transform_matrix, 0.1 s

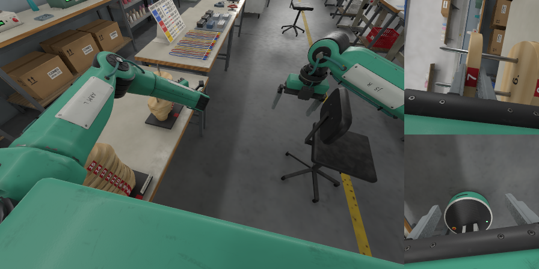R 610 -210 1054, 0 1 -100, -9 -100 -1, 110. L 761 331 977, 45 89 2, 0 2 -100, 20. Base. Camera 128 15 1455, 59 13 -80, 22 -98 0
right matrix: 0.996 -0.085 -0.002 0.610 -0.085 -0.996 0.005 -0.210 -0.002 -0.005 -1.000 1.054; gripper: 0.110
left matrix: 0.893 0.004 0.451 0.761 -0.451 0.019 0.892 0.331 -0.005 -1.000 0.019 0.977; gripper: 0.020
base: 0.000 0.000 0.000

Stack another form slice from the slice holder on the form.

right matrix: 0.996 -0.085 -0.003 0.611 -0.085 -0.996 0.005 -0.210 -0.003 -0.004 -1.000 1.054
left matrix: 0.891 0.003 0.454 0.762 -0.454 0.017 0.891 0.331 -0.005 -1.000 0.017 0.932; gripper: 0.000
